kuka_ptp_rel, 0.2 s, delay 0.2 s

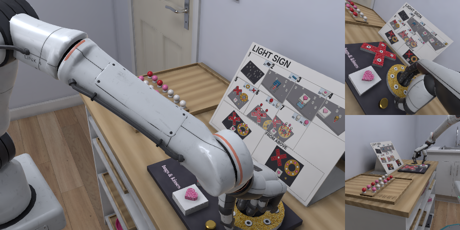R joints 59 23 95 26 65 -111, 476 -434 46, 1 0 -100, 99 17 1, 46, tips 21 32 176, 34 100 178, 9 99 178, -15 61 79, -31 60 72. Torso joints 386. Base. Camera 51 -742 639, 51 67 -54, 79 -61 0

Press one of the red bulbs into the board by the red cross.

PTP_REL {A1 0.08, A2 -1.10, A3 -1.20, A4 -1.66, A5 2.14, A6 1.06}
GRIP(46.6)
SET_thumb({thumb_x 1.0, thumb_y -0.4, thumb_z 1.0})
SET_ring({ring_x 0.1, ring_y -3.8, ring_z 6.6})
SET_little({little_x -0.1, little_y -0.6, little_z 2.8})
